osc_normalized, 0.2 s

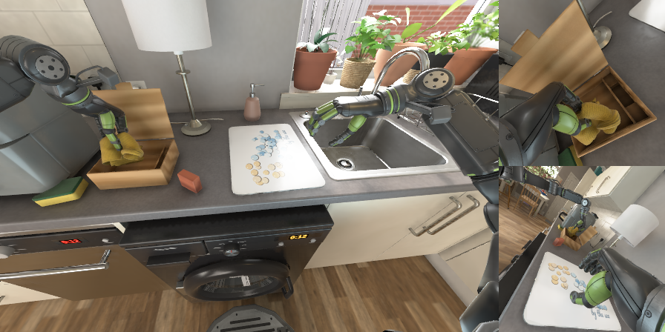R 468 -249 144, 10 45 -89, 19 86 47, 51, tips 15 14 124, 21 80 125, 4 80 125, -13 80 121, -28 83 109. L 546 315 113, -22 0 -97, -97 1 22, 7, tips 16 -28 126, 22 -49 125, 5 -51 127, -13 -48 122, -27 -49 109. Base. Head -6 42. Camera 105 -9 386, 74 -8 -67, -11 -99 0

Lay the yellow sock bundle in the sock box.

[0.000, 0.000, 0.000, 0.000, 0.000, 0.000, -0.06, 0.000, 0.000, 0.000, 0.000, 0.000, 0.000, 0.000, 0.000, 0.000, 0.000, 0.000, 0.000, 0.000, 0.000, 0.000, 0.004, -0.028, -0.108, 0.000, 0.000, 0.000, 1.00, 0.000, 0.000, 0.000, 0.000, 0.000, 0.000, 0.000, 0.000, 0.000, 0.000, 0.000, 0.000, 0.000, 0.000, 0.000, 0.000, 0.000, 0.000, 0.000, 0.000]
